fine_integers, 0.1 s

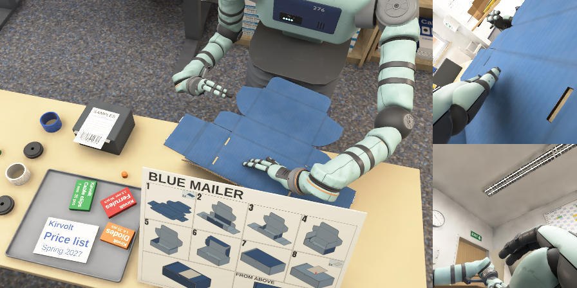R 381 -152 790, 16 99 1, 57 -10 82, 44, tips 13 11 104, 18 68 105, 4 69 105. L 610 55 760, 2 -13 -99, 32 94 -12, 25, tips 47 -88 62, 22 -120 82, 4 -129 85. Base. Camera 1126 69 1717, -52 -17 -84, -34 94 2
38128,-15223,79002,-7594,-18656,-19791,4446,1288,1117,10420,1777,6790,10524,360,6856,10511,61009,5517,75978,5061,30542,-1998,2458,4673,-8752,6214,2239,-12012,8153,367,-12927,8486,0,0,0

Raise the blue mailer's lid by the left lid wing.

38269,-15144,78959,-7606,-18632,-19807,4474,1281,1087,10422,1775,6789,10516,359,6880,10501,61053,5679,75015,5146,30568,-1150,949,4681,-8779,6225,2244,-11804,8388,614,-10890,10219,-1,-1,1
